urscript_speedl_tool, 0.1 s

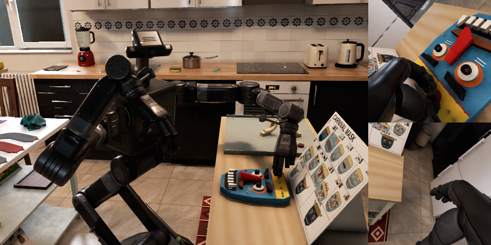R -80 360 827, 0 100 0, 82 0 -57, 96, tips 15 -12 123, 21 106 124, 4 106 125, -13 107 122, -28 104 102. L 336 595 1083, 0 100 0, 40 0 92, 21, tips 15 -28 124, 23 -64 125, 6 -65 125, -10 -43 56, -22 -42 51. Base. Camera 651, -1 34 94, 100 3 0

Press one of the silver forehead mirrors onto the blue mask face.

speedl(in_tool([0.000, 0.000, 0.000, 0.00, 0.00, 0.00]), a=5) # right
rq_move(0) # right
set_thumb([0.000, 0.000, 0.000]) # right
set_index([0.000, 0.000, 0.000]) # right
set_middle([0.000, 0.000, 0.000]) # right
set_ring([0.000, 0.000, 0.000]) # right
set_little([0.000, 0.000, 0.000]) # right
speedl(in_tool([0.002, -0.002, 0.024, 0.00, -0.01, 0.05]), a=5) # left
rq_move(237) # left
set_thumb([0.000, 0.000, 0.000]) # left
set_index([0.000, 0.000, 0.000]) # left
set_middle([0.000, 0.000, 0.000]) # left
set_ring([0.000, 0.000, 0.000]) # left
set_little([0.000, 0.000, 0.000]) # left
set_base([0.000, 0.000, 0.00])
